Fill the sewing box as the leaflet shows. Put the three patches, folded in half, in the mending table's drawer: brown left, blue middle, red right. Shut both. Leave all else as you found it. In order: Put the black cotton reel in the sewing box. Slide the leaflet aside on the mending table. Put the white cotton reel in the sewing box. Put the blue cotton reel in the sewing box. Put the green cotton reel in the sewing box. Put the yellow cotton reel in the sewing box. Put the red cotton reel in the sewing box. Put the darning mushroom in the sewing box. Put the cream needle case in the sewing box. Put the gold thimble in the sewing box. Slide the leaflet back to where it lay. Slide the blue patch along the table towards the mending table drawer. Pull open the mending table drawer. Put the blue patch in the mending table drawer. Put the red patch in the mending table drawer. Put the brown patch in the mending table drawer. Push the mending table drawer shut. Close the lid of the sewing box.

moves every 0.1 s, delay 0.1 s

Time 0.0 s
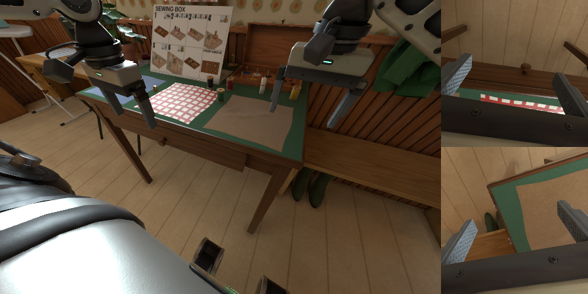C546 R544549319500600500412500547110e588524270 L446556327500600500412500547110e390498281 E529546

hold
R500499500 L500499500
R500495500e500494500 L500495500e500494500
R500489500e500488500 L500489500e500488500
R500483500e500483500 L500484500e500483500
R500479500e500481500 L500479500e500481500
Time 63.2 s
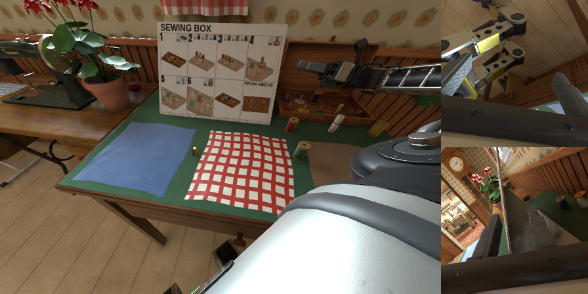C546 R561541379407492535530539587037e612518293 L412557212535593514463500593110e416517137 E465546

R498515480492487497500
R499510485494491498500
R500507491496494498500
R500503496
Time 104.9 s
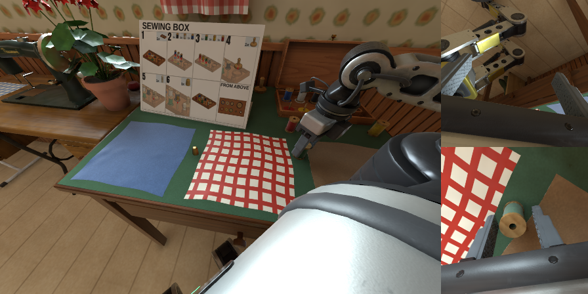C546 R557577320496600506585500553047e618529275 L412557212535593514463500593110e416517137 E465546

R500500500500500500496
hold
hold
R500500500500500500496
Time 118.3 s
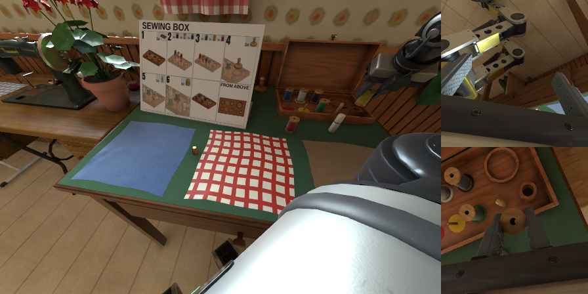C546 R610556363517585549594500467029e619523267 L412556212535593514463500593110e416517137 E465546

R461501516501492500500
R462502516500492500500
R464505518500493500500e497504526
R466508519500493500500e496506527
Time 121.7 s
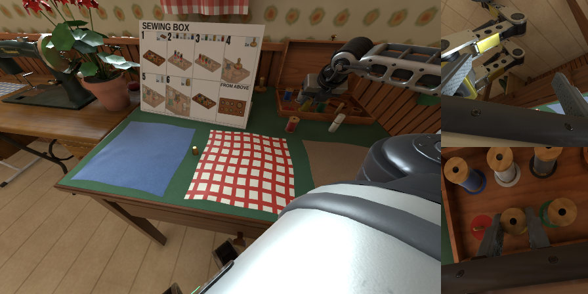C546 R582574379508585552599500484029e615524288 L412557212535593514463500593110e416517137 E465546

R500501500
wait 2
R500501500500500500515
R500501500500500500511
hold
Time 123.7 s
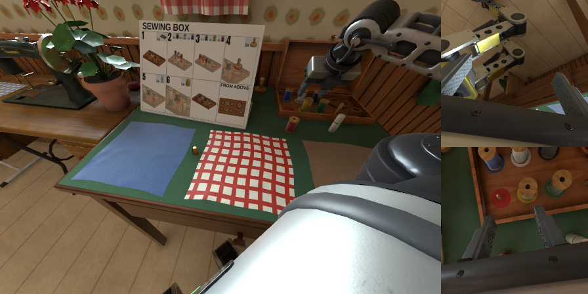C546 R571559364506586550599500487053e616525284 L412557212535593514463500593110e416517137 E465546

R478510471499499500500
R481511473
R485511477499500500505e501501497
R490509484e501504499
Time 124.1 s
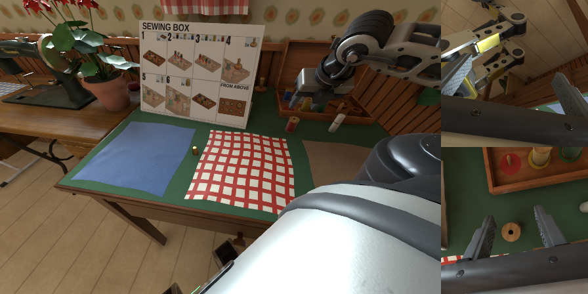C546 R562563351506587550599500488053e617524282 L412557212535593514463500593110e416517137 E465546

R493506491e501502500
R496503496500500500497
hold
hold
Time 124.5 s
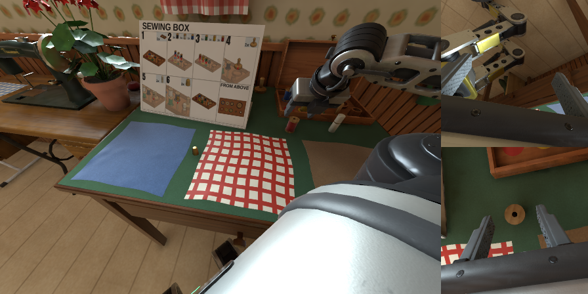C546 R559566348506587549599500488057e617524282 L412557212535593514463500593110e416517137 E465546

hold
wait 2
R500502500
R500504501500500500503
R500507502
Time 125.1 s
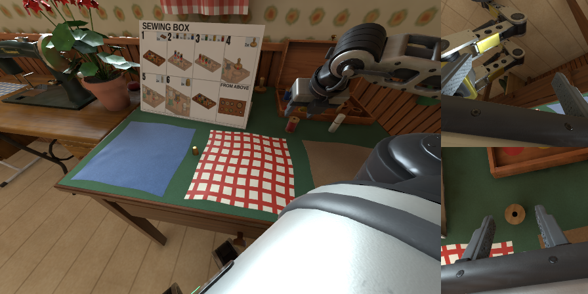C546 R559566348506587549599500488055e617524282 L412557212535593514463500593110e416517137 E465546

R500510503500500500496
R501513503
R501514503500500501496
R500513503
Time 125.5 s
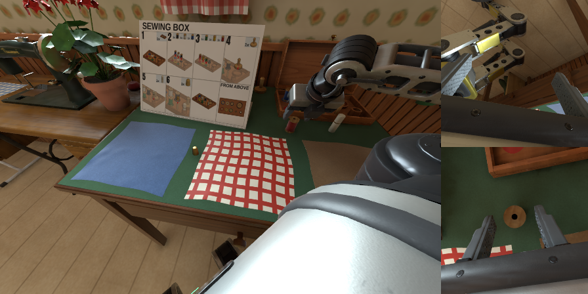C546 R559570349506587549599500488053e616524282 L412557212535593514463500593110e416517137 E465546

R500512503500500500496
R500509502
R499505502
hold
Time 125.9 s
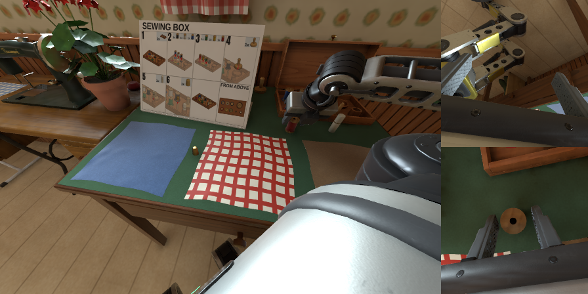C546 R559575350506587549599500488045e616523283 L412557212535593514463500593110e416517137 E465546

hold
hold
R500500500500500500496
hold
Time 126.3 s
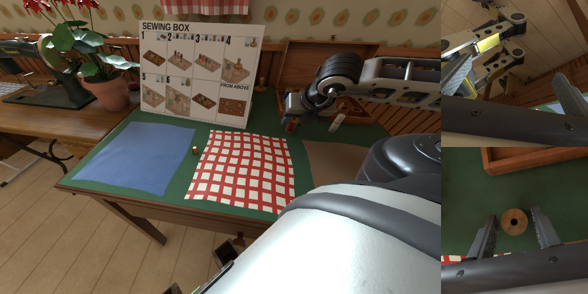C546 R559576350506587549599500488045e616523284 L412557212535593514463500593110e416517137 E465546

R500500500500500500496
hold
R500500500500500500496
hold
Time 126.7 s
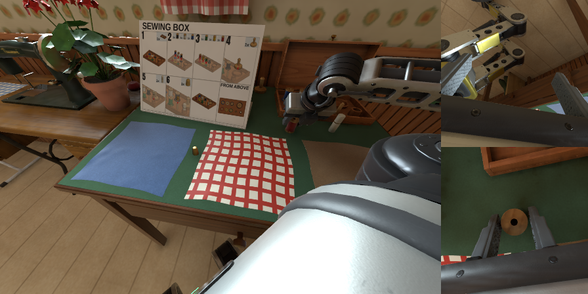C546 R559576350506587549599500488037e616523284 L412557212535593514463500593110e416517137 E465546

R500500500500500500496
hold
R500500500500499500496
hold
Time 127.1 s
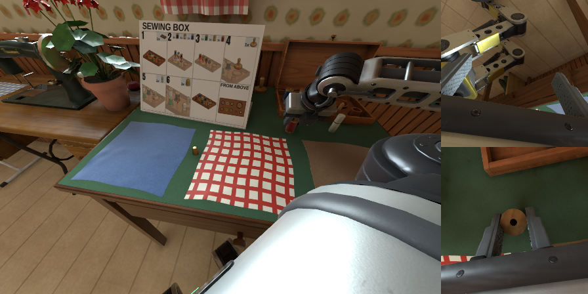C546 R559576350506587549599500488030e616523283 L412557212535593514463500593110e416517137 E465546

hold
R500500500500501500506
hold
hold
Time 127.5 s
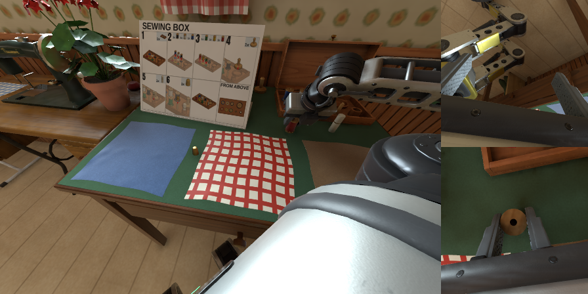C546 R559576350506587549599500488030e616523284 L412557212535593514463500593110e416517137 E465546

R501496500
R501491500
R501483501
R501476503
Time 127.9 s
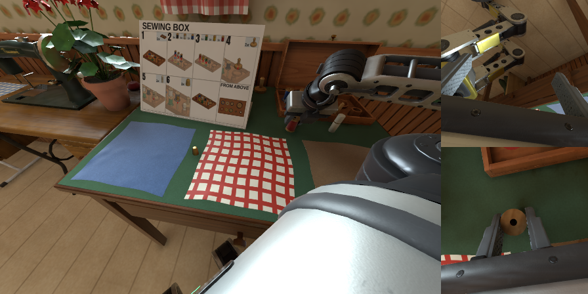C546 R560574350506587549599500488030e616523283 L412557212535593514463500593110e416517137 E465546

R502474509
R505476517
R508483525500501500500
R509490531500502500500e495506518
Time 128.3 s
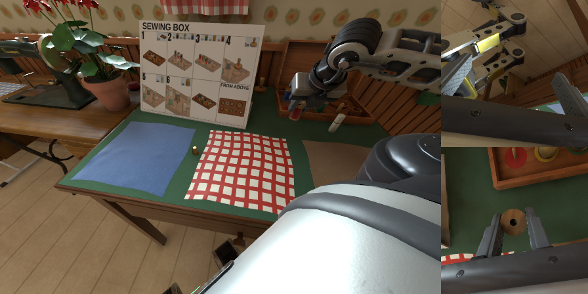C546 R561562356506587549599500488030e615524287 L412557212535593514463500593110e416517137 E465546

R511497534
R512502535
R510504533501501500500
R508505528
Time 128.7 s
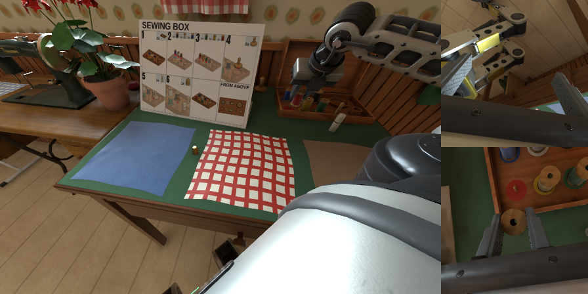C546 R566561371507587549599500486030e612526295 L412556212535593514463500593110e416517137 E465546

R505504519
R503502511500501500500
R502501505
hold
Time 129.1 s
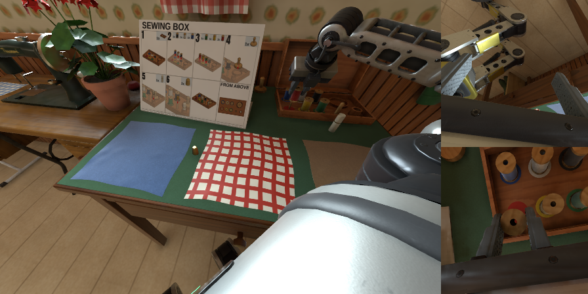C546 R568562378507587549599500485030e611526298 L412556212535593514463500593110e416517137 E465546

hold
hold
R500501502
R500502504
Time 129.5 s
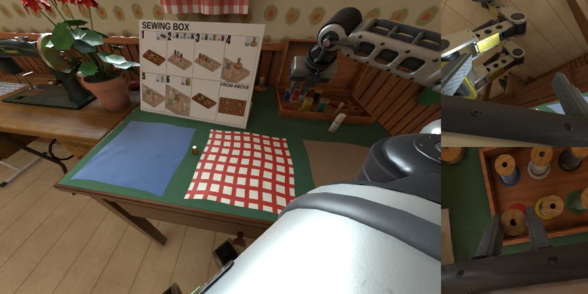C546 R568563379507587549599500484030e611526298 L412556212535593514463500593110e416517137 E465546

R500503505
R500503506
R500502505
R500501504
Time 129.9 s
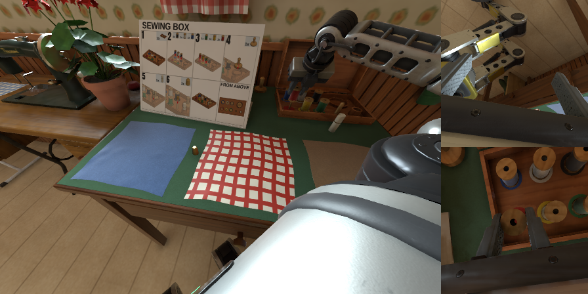C546 R568564381507587549599500484030e610527299 L412556212535593514463500593110e416517137 E465546

R500501502
R500503500
R500505499
R500506500
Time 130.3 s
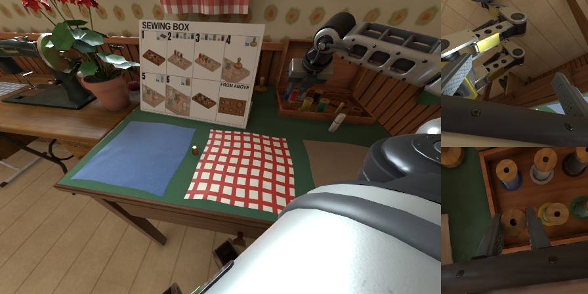C546 R568565381507587549599500484030e610527300 L412556212535593514463500593110e416517137 E465546

R500507500
R500508500
R500509500
R501509500
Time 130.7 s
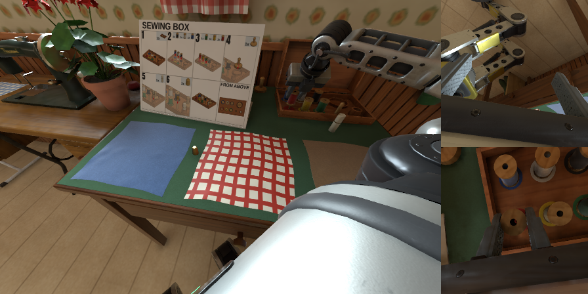C546 R568568381507587549599500484030e610527299 L412556212535593514463500593110e416517137 E465546

R500508500
R500508499
R499508499
R499506500
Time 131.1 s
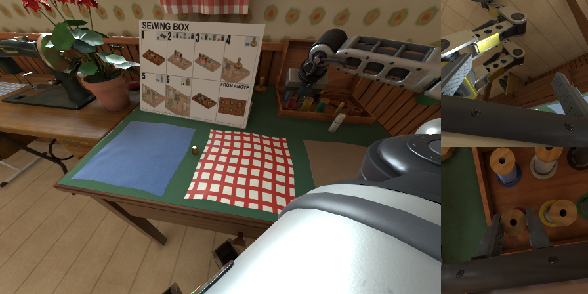C546 R568572381507587549599500484030e610526299 L412556212535593514463500593110e416517137 E465546

R499505500
hold
R500502500
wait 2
R500502500500500500515
